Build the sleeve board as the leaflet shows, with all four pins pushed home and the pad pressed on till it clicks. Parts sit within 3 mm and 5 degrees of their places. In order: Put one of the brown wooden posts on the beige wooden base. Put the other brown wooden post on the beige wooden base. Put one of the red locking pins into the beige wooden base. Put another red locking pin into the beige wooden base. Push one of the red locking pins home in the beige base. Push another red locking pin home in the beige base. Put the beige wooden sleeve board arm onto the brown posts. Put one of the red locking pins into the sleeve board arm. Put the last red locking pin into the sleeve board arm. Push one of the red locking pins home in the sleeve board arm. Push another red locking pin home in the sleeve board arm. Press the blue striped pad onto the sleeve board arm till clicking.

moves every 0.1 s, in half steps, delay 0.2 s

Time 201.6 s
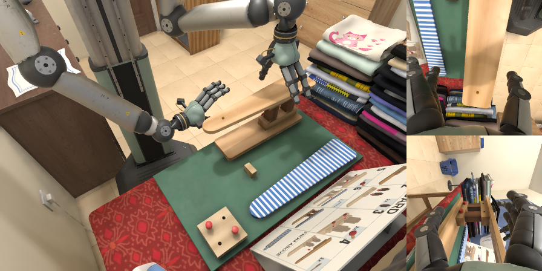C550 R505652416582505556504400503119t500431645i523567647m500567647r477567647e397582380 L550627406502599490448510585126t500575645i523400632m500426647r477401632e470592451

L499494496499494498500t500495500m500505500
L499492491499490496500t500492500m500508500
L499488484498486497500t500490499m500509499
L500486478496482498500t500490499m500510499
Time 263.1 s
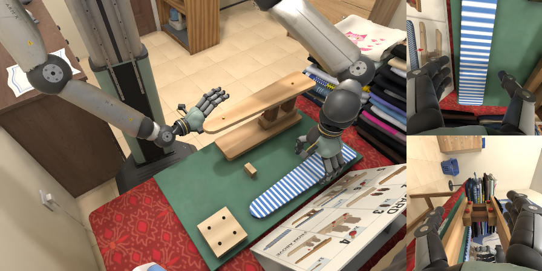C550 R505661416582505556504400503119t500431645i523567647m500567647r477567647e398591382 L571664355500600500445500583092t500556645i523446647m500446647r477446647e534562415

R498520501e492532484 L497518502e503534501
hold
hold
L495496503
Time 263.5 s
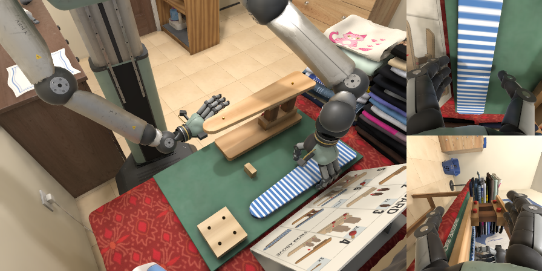C550 R505667416582505556504400503119t500431645i523567647m500567647r477567647e397597380 L572669355500600500445500583092t500556645i523446647m500446647r477446647e535569416

hold
hold
L497500502
L496504501
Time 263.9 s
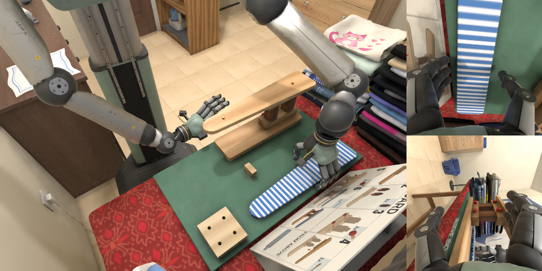C550 R505667416582505556504400503119t500431645i523567647m500567647r477567647e397597380 L571669355500600500445500583092t500556645i523446647m500446647r477446647e535569416

L496506501
L497506502
L497508502
L497508502
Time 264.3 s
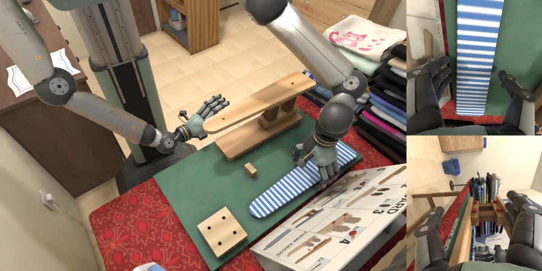C550 R505667416582505556504400503119t500431645i523567647m500567647r477567647e397597380 L571671355500600500445500583092t500556645i523446647m500446647r477446647e534568415

L497508502
L495506503
L495506503
L498506504
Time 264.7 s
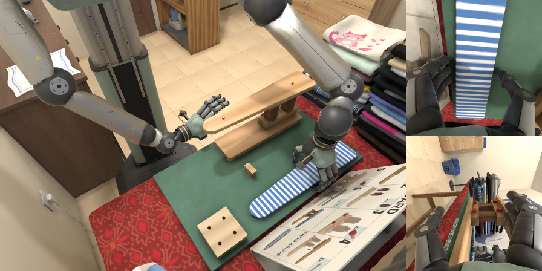C550 R505667416582505556504400503119t500431645i523567647m500567647r477567647e397597380 L571673355500600500445500583092t500556645i523446647m500446647r477446647e533568413

L497502502
hold
L494498502
hold
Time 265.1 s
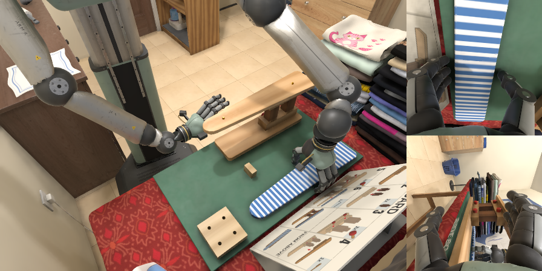C550 R505667416582505556504400503119t500431645i523567647m500567647r477567647e397597380 L572674355500600500445500583092t500556645i523446647m500446647r477446647e532568412

hold
Lt500498500i500501500m500501500r500501500
Lt500495500i500505500m500504500r500504500
Lt500495500
Li500505500m500505500r500505500
Li500505500m500505500r500505500
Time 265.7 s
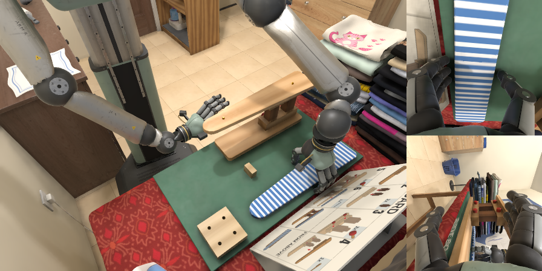C550 R505667416582505556504400503119t500431645i523567647m500567647r477567647e397597380 L571675355500600500445500583088t500553645i523449647m500448647r477448647e532568412

Lt500498500i500505500m500505500r500505500
Lt500497500i500505500m500505500r500505500
Lt500497500i500505500m500505500r500505500
Lt500496500i500505500m500505500r500505500
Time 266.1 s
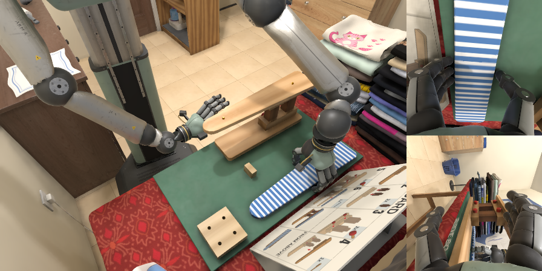C550 R505667416582505556504400503119t500431645i523567647m500567647r477567647e397597380 L571675355500600500445500583079t500551645i523454647m500454647r477453647e532568412

Lt500496500i500505500m500505500r500499500
Lt500501500i500505500m500505500
Lt500497500i500501500m500501500r500502500
Lt500487500i500505500m500505500r500508500
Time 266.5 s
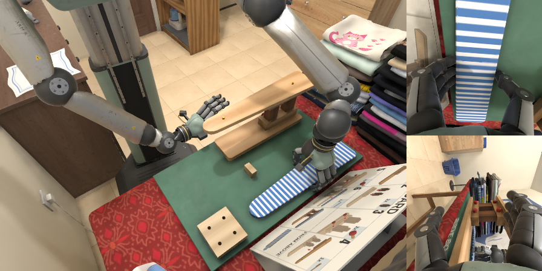C550 R505667416582505556504400503119t500431645i523567647m500567647r477567647e397597380 L571675355500600500445500583074t500549645i523459647m500458647r477455647e532568412

Lt500477498i500509499m500510499r500512499
Lt500474497i500512499m500512499r500512499
L497494502t500474496i500514498m500514498r500514498
R497490502e504490502 L497486502e497486492
R497474502e504474502 L497470502e497470492
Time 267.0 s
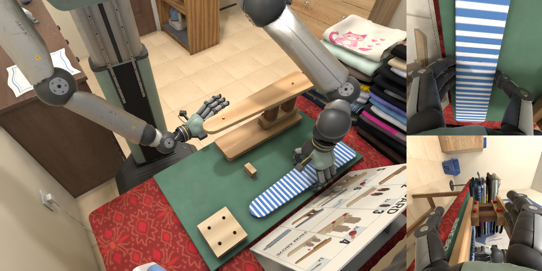C550 R505667416582505556504400503119t500431645i523567647m500567647r477567647e397597380 L571675355500600500445500583071t500547645i523459647m500458647r477457647e532568412

R497456499e501460497 L495454503e499458496
R497448499e497456492 L495444503e502458503
R497446499e496456491 L496442505e503458505
R496454501e501458497 L496450505e501456497
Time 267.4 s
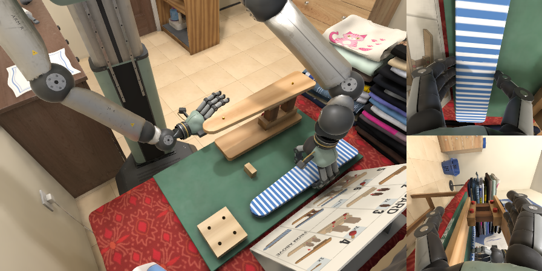C550 R505660416582505556504400503119t500431645i523567647m500567647r477567647e396590379 L571668355500600500445500583070t500547645i523460647m500459647r477457646e533561412

R497466499e509460511 L496464505e494454487
R498482501e513474520 L495480503e491464482
L495492503
hold
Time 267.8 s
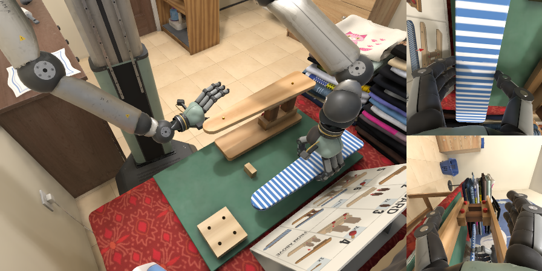C550 R505652416582505556504400503119t500431645i523567647m500567647r477567647e397582380 L571660355500600500445500583070t500547645i523460647m500459647r477457646e532552412

hold
hold
L496488505
L493480507
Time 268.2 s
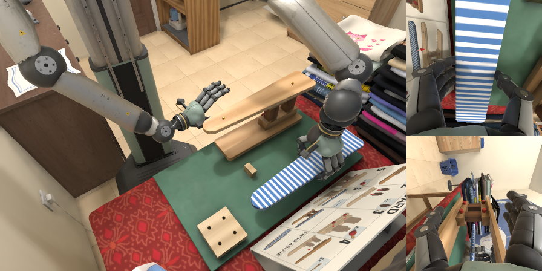C550 R505652416582505556504400503119t500431645i523567647m500567647r477567647e397582380 L571660355500600500445500583070t500547645i523460647m500459647r477457646e532552411

L490472514
L486466519
L484460520
L481456522
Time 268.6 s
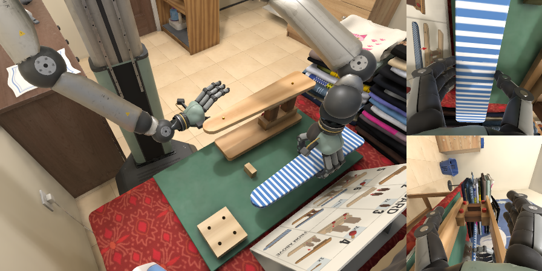C550 R505652416582505556504400503119t500431645i523567647m500567647r477567647e397582380 L570656357500600500445500583070t500547645i523460647m500459647r477457646e535556419

L481456525
L482460527
L480462528
L480464528500502500500
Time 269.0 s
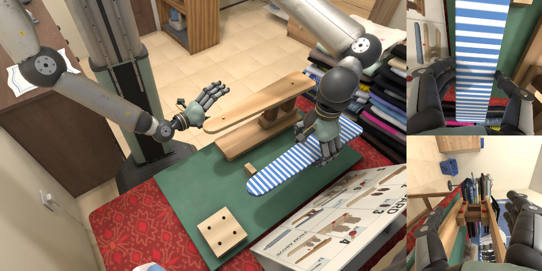C550 R505652416582505556504400503119t500431645i523567647m500567647r477567647e397582380 L567647361500600500445501583070t500547645i523460647m500459647r477457646e538559429

L482466524e532476527
L482472524e544456523
L481476529501502502500e538458525
L478474532e533466528
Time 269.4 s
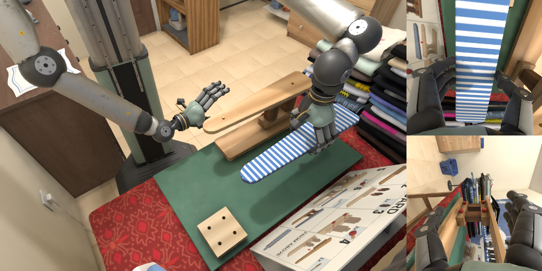C550 R505652416582505556504400503119t500431645i523567647m500567647r477567647e397582380 L564640366501600499446501584070t500547645i523460647m500459647r477457646e544555437

L474470534501502502500e532466529
L472472538e527470530
L474474537e521472532
L474474537500502500500e520474530
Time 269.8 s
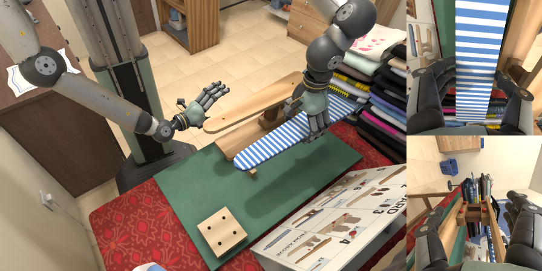C550 R505652416582505556504400503119t500431645i523567647m500567647r477567647e397582380 L559635373500600500447500585070t500547645i523460647m500459647r477458646e551548444

L474476534e519472528
L476480533e515474523
L480482528e513474520
L484488523
